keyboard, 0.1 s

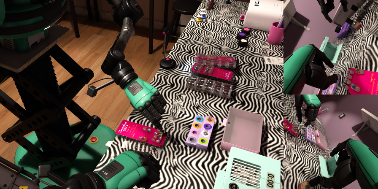R 10 499 292, 56 82 11, 54 -47 70, 40, tips 15 9 125, 15 84 126, 6 43 74, -10 40 66, -22 40 60. L 40 544 498, 56 79 -23, -28 45 85, 7, tips 15 -31 124, 15 -63 126, 6 -44 74, -10 -40 66, -22 -39 59. Camera 614, 0 66 75, 100 0 0

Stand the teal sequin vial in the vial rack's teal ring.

R> x1 L> a7 f2 s1 i2 e3 l3 x1
